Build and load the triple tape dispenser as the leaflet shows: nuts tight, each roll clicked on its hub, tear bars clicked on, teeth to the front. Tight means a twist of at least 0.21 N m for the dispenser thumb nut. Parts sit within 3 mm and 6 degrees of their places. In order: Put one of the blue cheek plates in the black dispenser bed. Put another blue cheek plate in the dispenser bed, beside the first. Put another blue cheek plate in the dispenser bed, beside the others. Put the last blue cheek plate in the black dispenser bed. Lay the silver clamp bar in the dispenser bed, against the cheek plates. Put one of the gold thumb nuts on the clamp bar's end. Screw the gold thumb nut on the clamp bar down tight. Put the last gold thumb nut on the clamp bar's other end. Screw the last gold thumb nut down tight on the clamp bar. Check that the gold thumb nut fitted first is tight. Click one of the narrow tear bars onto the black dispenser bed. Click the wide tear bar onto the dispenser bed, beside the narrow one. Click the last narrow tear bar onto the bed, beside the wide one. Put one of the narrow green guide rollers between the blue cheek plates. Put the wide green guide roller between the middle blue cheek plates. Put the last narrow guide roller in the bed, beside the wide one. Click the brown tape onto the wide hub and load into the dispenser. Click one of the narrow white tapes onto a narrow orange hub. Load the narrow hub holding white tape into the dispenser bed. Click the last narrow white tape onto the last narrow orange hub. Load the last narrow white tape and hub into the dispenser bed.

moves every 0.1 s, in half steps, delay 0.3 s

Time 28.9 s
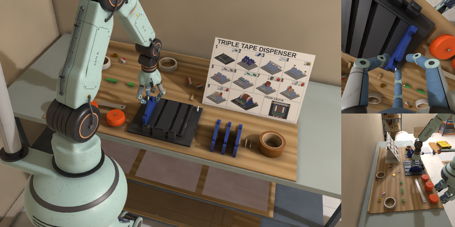C543 R485727516501600500404501529042t500471647i525514647m475514647e456595473

R576502471
R576502469
R576502469
R576500469
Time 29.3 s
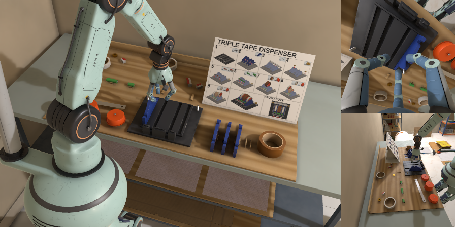C543 R498722511500600500404500528042t500471647i525514647m475514647e460594469

R574500470
R576500471
R578502470
R578500470
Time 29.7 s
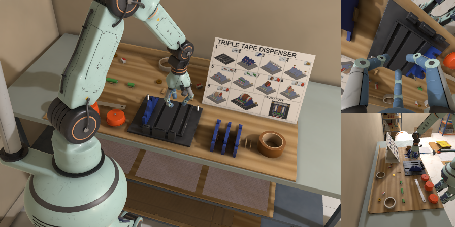C543 R515722504500600501404499528042t500471647i525514647m475514647e468596468

R577500472
R577500472
R577500474
R577500472
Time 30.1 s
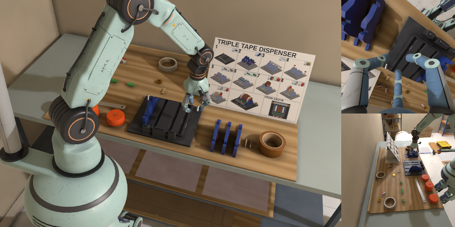C543 R531722498500600501404499528042t500471647i525514647m475514647e477600467

R578500470
R579500468
R579500468
R581500469
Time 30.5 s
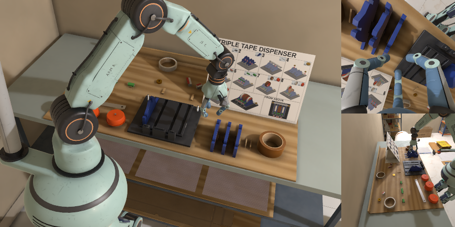C543 R548722492500600500404499528042t500471647i525514647m475514647e486606465

R570506474
R557520477
R537530485
R515532493
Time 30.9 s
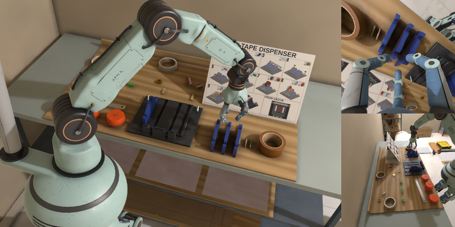C543 R566722485500600500404500528042t500471647i525514647m475514647e496613462

R503524499
R500510500
hold
hold
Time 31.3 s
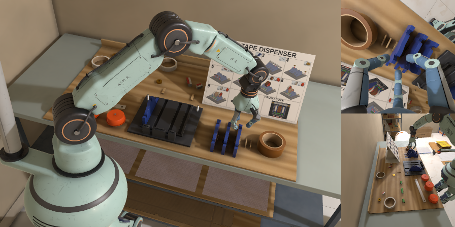C543 R575728481500600500404500528042t500471647i525514647m475514647e503620461

R498512499
R497524501
R499536502
R500542500
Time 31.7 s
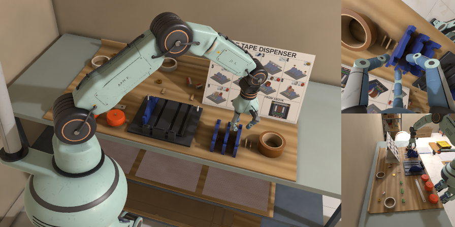C543 R575729481500600500404500528042t500471647i525514647m475514647e504621461

R500534500
R500522500
hold
R501502498
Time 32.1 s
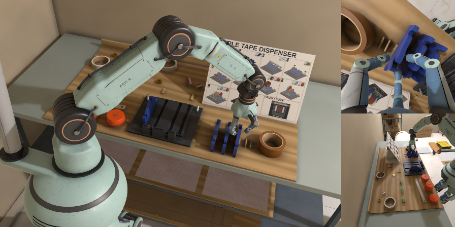C543 R574736481500600500404500528042t500471647i525514647m475514647e506624462

hold
R500500500500502500500
hold
hold
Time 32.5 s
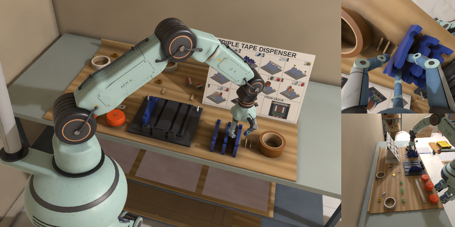C543 R574739481500600500404500528042t500471647i525514647m475514647e507626462

Rt500506500i495497500m505497500
Rt500512500i489494500m511494500
Rt500512500i489494500m511494500
Rt500513500i489493500m511493500
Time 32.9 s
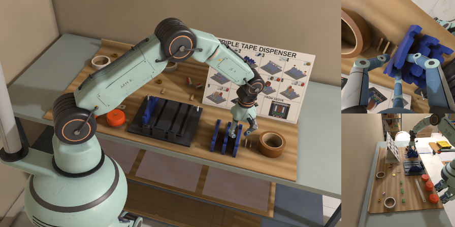C543 R574739481500600500404500529042t500471647i525514647m475514647e507626463

Rt500505498i494496497m506496497
Rt500513493i484490490m516490490
Rt500522486i474484479m526484479
Rt500527483i473483477m527482477
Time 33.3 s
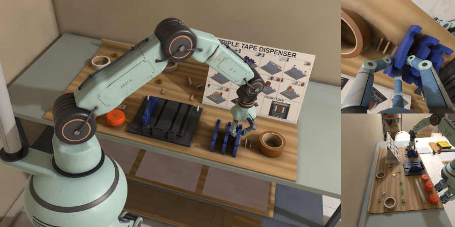C543 R574739481500600500404500529017t500484648i514509648m486509648e507626463

Rt500527482i479483481m521483481
Rt500528482i480482482m520482482
hold
R500496500t500527483i480481482m520481482
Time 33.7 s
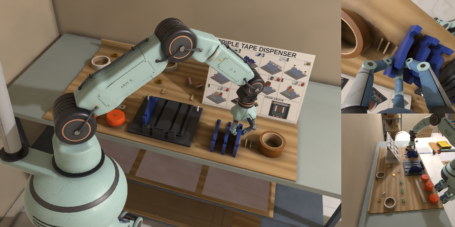C543 R574739481500600500404500529006t500485646i506507643m494507643e507626463

R500482500i481480482m519480482
R501462498
R501442498
R498428499
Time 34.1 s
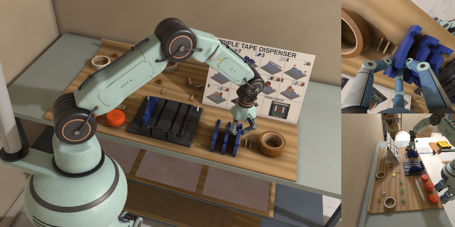C543 R574738481500600500404500529006t500485645i506507643m494507643e507626463

R499424502i482480482m518480482
R499426502
R492436504
R482446511t500528482i483479483m517479483
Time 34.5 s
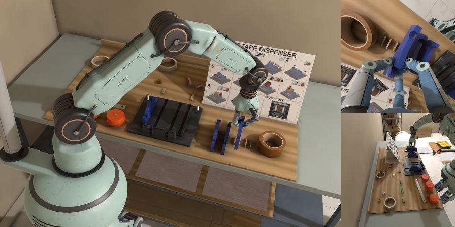C543 R574725481500600500404500529006t500485646i505507643m494507643e503620461

R465468522
R451488532
R443500537i484479483m516479483
R436504539
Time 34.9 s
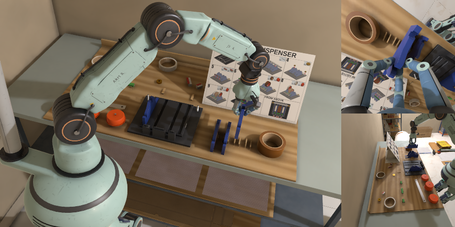C543 R571712483500600500404500529006t500485646i506507643m494507643e497613460

R435506541t500528481i485479484m515479484
R435506541
R434506537
R433506534t500529481i486478485m514479485
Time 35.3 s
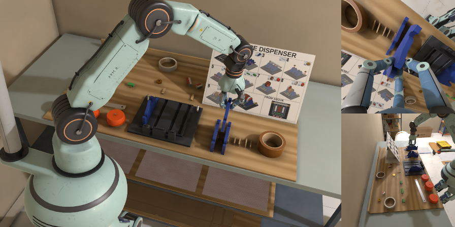C543 R558712491501600500404500529006t500485646i506506643m494506643e489607463

R431506529
R430506525
R429508522t500529480i487478485m513478485
R429512522
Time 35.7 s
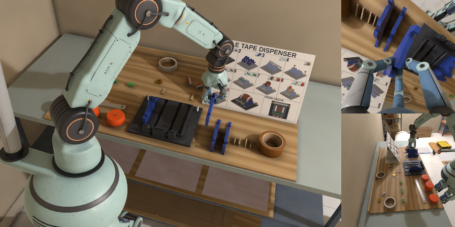C543 R544714499501600500404500529006t500485646i506506643m494506643e481603466

R428512519i488478485m512478486
R428512519
R428510519
R430510520i489478486m511478487
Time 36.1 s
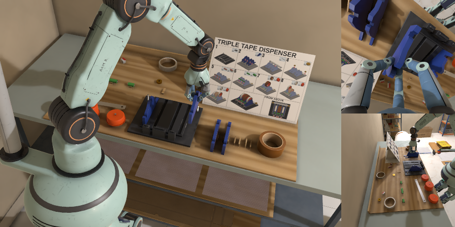C543 R528716504501600500404501529006t500484646i505506643m494506643e473599467

R430510520
R428512518
R429516516t500531479i490478487m509478487
R435522516
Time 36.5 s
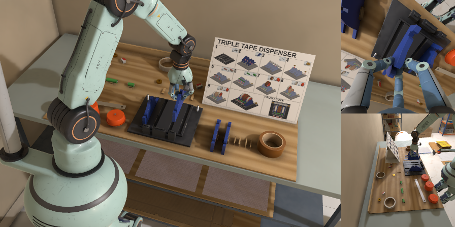C543 R513719508501600500404501529006t500484646i506506643m494506643e466596468

R451538515
R471548511
R487544506
R495530502
